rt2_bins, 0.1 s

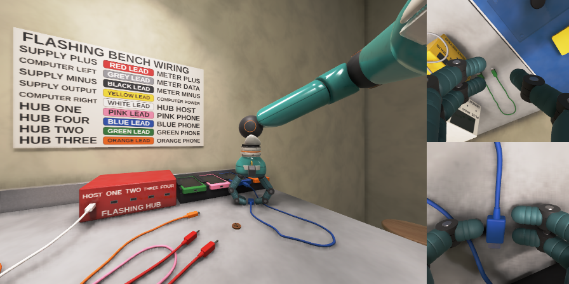R 389 -450 -1, 1 0 -100, 81 59 0, 25, tips 0 -22 129, 12 20 130, -12 21 130. L 336 436 235, 19 9 -98, -44 90 0, 24, tips 0 21 146, 12 -20 147, -12 -20 147. Base. Head -45 0. Camera 162 -63 189, 71 -71 0, -71 -71 0

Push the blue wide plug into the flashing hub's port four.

0 127 128 128 128 128 128 220 128 130 128 128 126 128 128 126 128 128 128 128 128 128 128 207 128 128 128 128 128 128 128 128 128 128 128 128 128 128
